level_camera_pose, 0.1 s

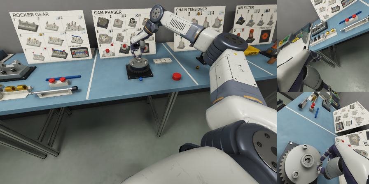R -6 301 602, 0 100 0, -99 0 10, 7, tips 15 31 124, 16 63 126, 6 43 74, -10 40 66, -22 39 60. L -522 220 18, 0 100 0, 51 0 -86, 96, tips 15 12 123, 21 -106 124, 4 -106 125, -13 -107 122, -28 -104 102. Base. Head -31 46. Camera 385, 0 72 70, 100 0 0
R498575400500600500401500510007t500500500i500500500m500500500r500500500l500500500 L369555254500600500551500414096t500500500i500500500m500500500r500500500l500500500 B500500500 E500500

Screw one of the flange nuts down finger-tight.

R498575400500600500401500511006t500502500i500497500
